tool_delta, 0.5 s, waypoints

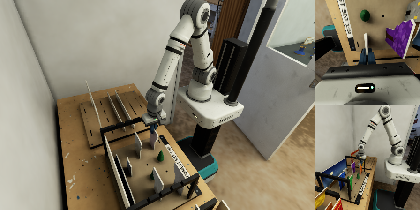R 16 681 617, 0 100 0, -89 0 -45, 4. Base. Camera 816, 4 63 77, 100 -6 0

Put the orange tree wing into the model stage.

R500500500500500500515 B500500500
